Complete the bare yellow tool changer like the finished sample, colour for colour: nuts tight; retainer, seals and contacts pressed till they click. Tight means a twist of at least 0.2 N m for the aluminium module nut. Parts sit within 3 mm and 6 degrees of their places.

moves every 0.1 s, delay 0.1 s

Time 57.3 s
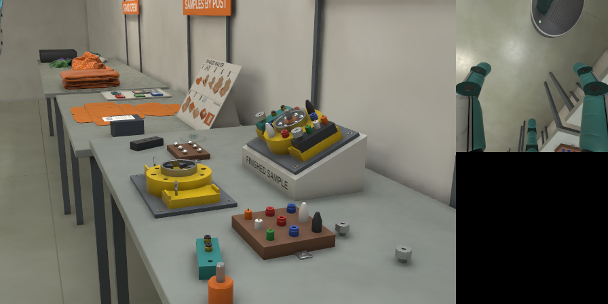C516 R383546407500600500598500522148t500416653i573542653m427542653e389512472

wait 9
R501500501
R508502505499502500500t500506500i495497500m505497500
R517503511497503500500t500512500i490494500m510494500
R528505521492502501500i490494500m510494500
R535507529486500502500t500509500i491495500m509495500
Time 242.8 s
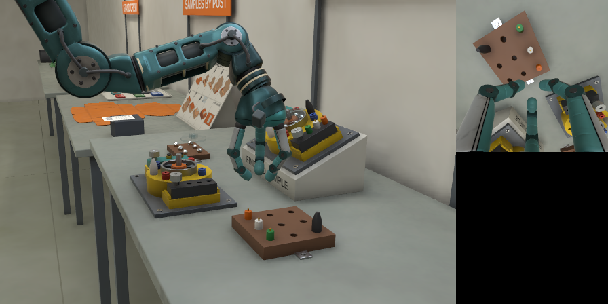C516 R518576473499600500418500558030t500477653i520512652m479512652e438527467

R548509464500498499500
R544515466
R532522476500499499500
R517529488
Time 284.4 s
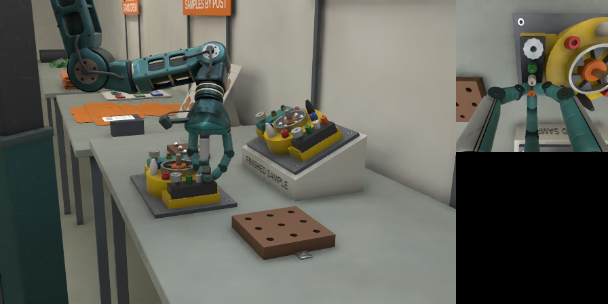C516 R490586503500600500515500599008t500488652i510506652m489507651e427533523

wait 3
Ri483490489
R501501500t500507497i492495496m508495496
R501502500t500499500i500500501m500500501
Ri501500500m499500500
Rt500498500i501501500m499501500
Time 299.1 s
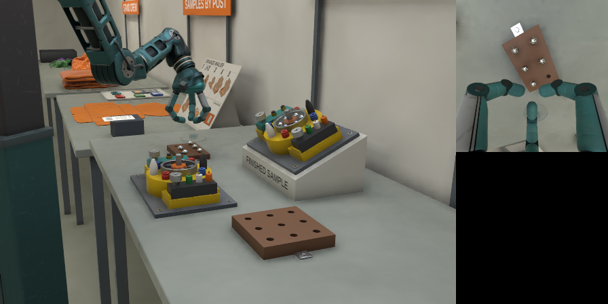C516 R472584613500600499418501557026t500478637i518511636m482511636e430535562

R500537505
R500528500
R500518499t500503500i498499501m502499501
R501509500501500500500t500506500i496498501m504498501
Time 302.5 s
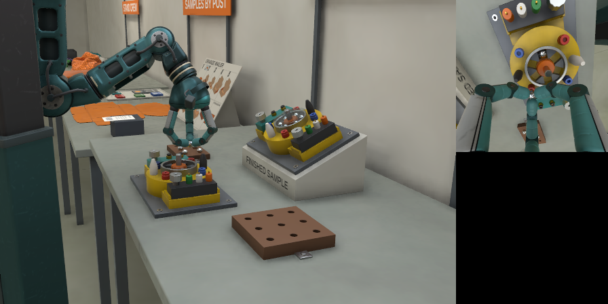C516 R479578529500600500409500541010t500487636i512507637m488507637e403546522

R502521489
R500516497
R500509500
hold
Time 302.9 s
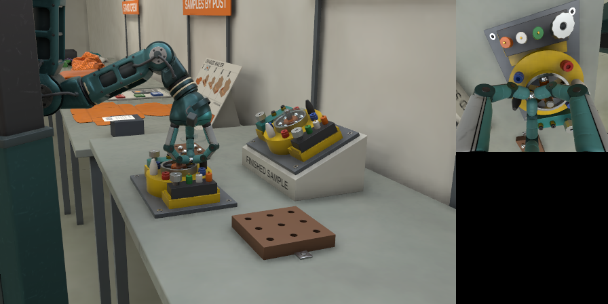C516 R479586522500600501409499540010t500487636i512507637m488507637e400546523

hold
hold
Rt500502499i496498498m504498498
R500499500t500500499i499500500m501500500
Rt500499500i501500500m499500500
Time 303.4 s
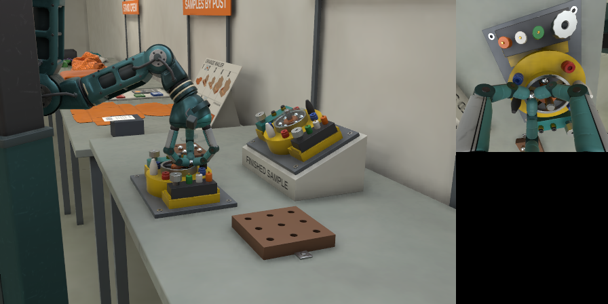C516 R479587522500600500409500540010t500487636i512507637m488507637e400546523

Rt500498500i502501500m498501500
Rt500496501i504502500m496502500
Rt500492501i507504500m493504500
hold
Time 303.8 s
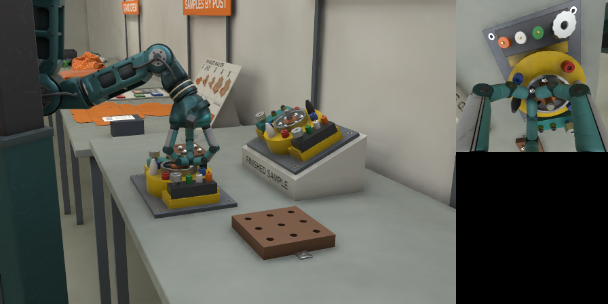C516 R479587522500600500409500540015t500484636i514508637m486508637e400546523

hold
hold
hold
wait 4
R500495500
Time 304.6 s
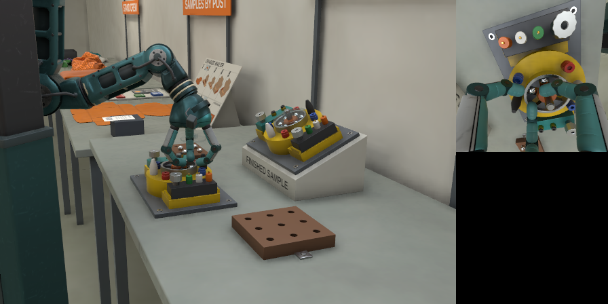C516 R479587522500600500409500540027t500478637i519511637m481511637e400546523

R499485501
R498478511500499500500
R496475528499497500500
R493479543499496500500
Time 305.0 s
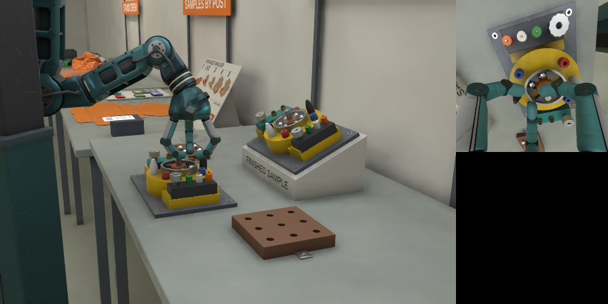C516 R479581524500600501408500540027t500478637i519511637m481511637e401546523

R491487553500495500500
R490494558501494501500
R489498560501494501500
R489500560501494501500
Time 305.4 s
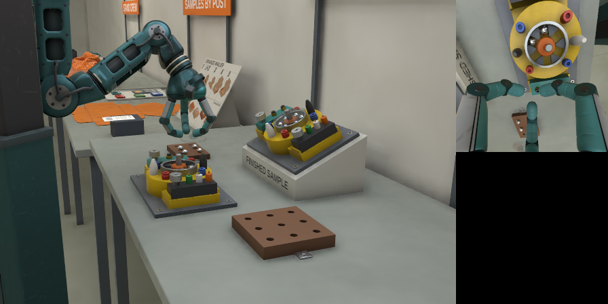C516 R475575545501600499406501533027t500478637i519511637m481511637e407546522

R489501560501494501500
R490501560501495501500
R490501560500495500500
R490505559500494500500
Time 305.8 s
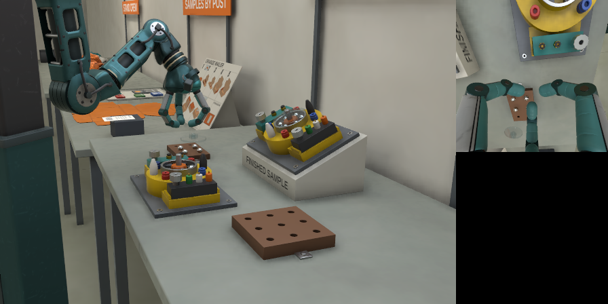C516 R471575571500600500403500525027t500478637i519511637m481511637e416546530

R490512558501494501500
R492523549501495501500
R494536536501497500500
R497541522501498500500
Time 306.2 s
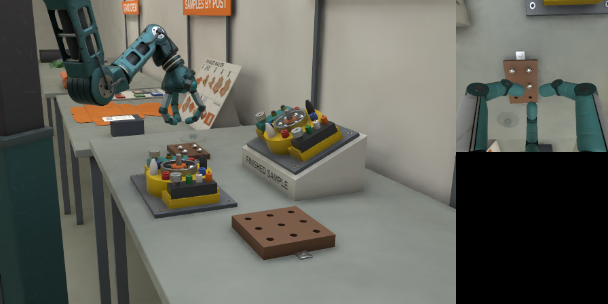C516 R467580595500600499401500517027t500478637i519511637m481511637e421544543

R499539509
R500531501
R500522498
R500513499t500506500i495497500m505497500
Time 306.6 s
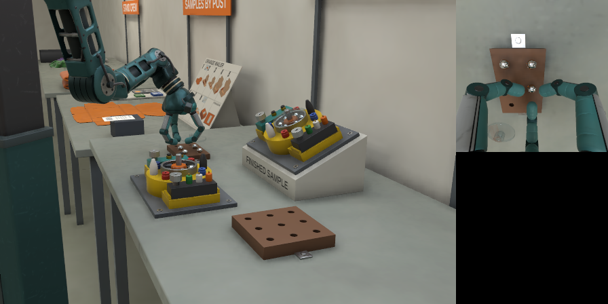C516 R466596601500600499401500515027t500478637i519511637m481511637e421544544

R500506500
Rt500506500
Rt500504500i495497500m505497500
Rt500504500i495497500m505497500
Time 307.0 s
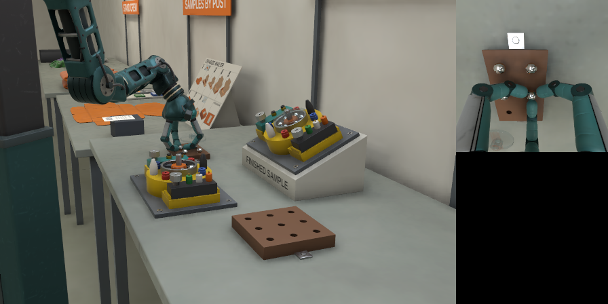C516 R466600601500600500401500515017t500483637i515508637m485509637e421544544

Rt500499500
Rt500500499i499499499m501499499
Rt500502497i497498496m504498496
Rt500505497i494497495m506496495
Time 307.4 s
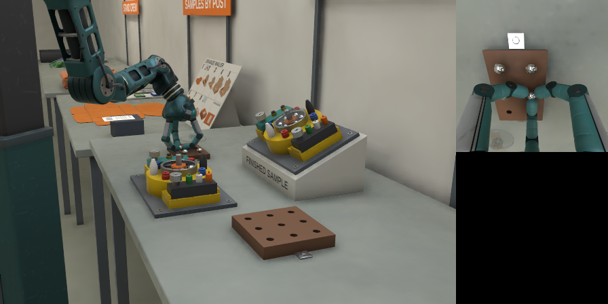C516 R466599601500600500401500515012t500484637i512507638m488507638e421544544

Rt500506497i493496495m507496495
Ri494496496
hold
hold
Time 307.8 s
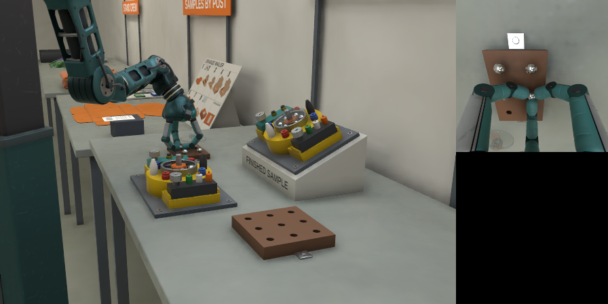C516 R466600601500600500401500515010t500486636i511506636m489507636e421544544

R501490498
R501481493500502500500
R503477479500507500500
R505477463500512500500
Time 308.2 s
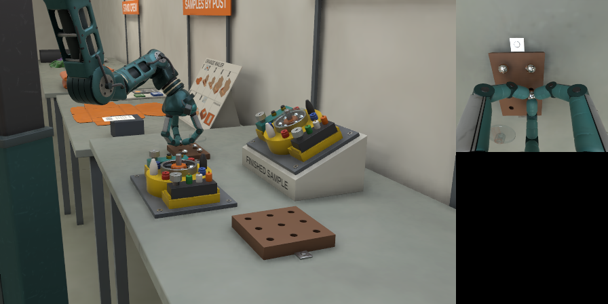C516 R466594599500600500402500518010t500486636i511506636m489507636e420544543

R507480452500514500500
R508484447500516500500
R508487445500517500500
R508488445499517500500
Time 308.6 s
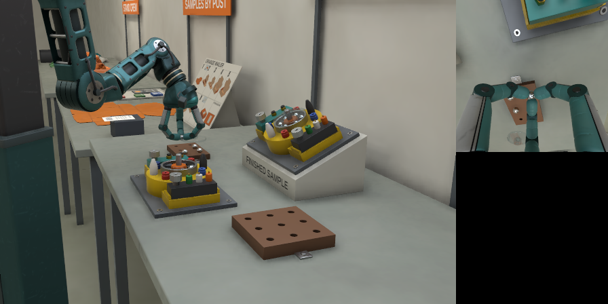C516 R469586578501600501408500539010t500486636i511506636m489507636e417546533

R508488445499517500500
R508489445499517500500
R509490444499517500500
R509491445499517500500
